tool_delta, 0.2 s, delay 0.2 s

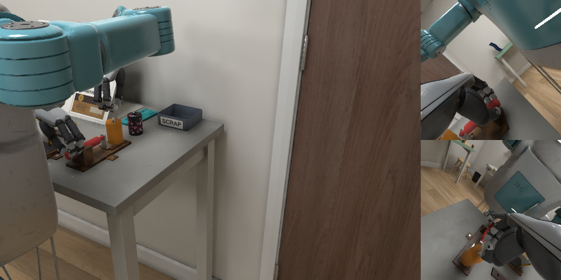R -252 354 909, -1 100 0, -43 0 -90, 18, tips 15 29 124, 24 61 124, 6 64 125. L -334 429 783, 34 92 -19, -80 39 45, 16, tips 16 -34 123, 24 -65 125, 6 -65 124. Base. Camera 1277, 1 45 89, 100 -1 0

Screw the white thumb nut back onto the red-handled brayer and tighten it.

R484499503500501489485t500513496i499496499m500491496 L500500500500500500485t503476490i498514496m500513495 B500500500
